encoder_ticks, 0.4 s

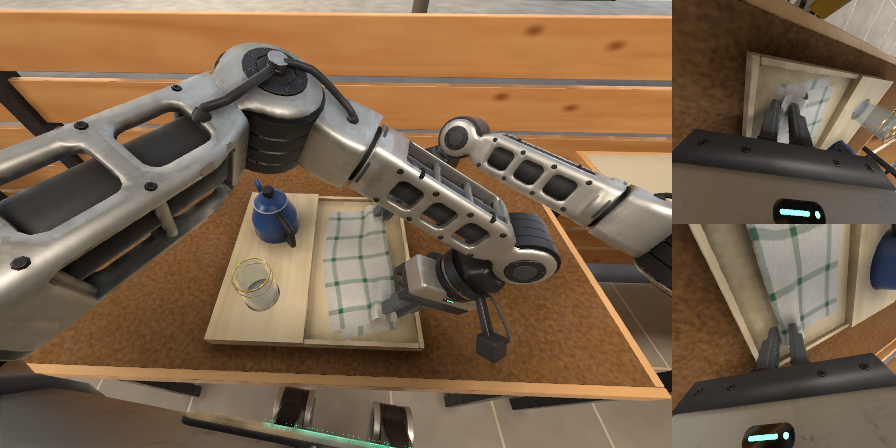R joints 65 27 -74 80 89 -70 39, 490 -35 35, -5 48 -88, -10 87 48, 14. L joints 91 -20 -114 81 103 -94 106, 284 -60 34, -6 48 -88, -11 87 48, 14. Torso joints 386. Base. Head 9 52. Camera 115 11 452, 61 9 -78, 15 -99 0
2784,2358,1207,2956,3062,1247,2491,14,3078,1821,748,2975,3216,984,3252,14,386,0,0,2048,2145,2634

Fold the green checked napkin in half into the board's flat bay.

2806,2352,1190,2963,3039,1220,2522,14,3086,1844,765,3010,3198,1017,3265,14,386,0,0,2048,2145,2634
